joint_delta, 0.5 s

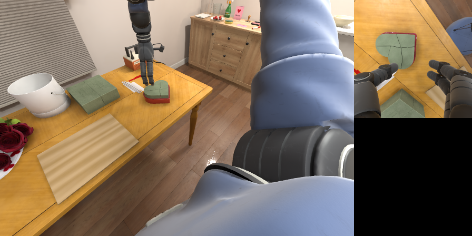R joints 129 46 -126 110 -76 23 4, 716 -328 942, -1 1 -100, -81 59 1, 74, tips 0 -48 175, 15 48 177, -15 48 177. Torso joints 530. Camera 118 -53 1343, 53 -40 -75, -60 -80 0

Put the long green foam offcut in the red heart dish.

R548488490504485540504522t500488502i500510502m500510502
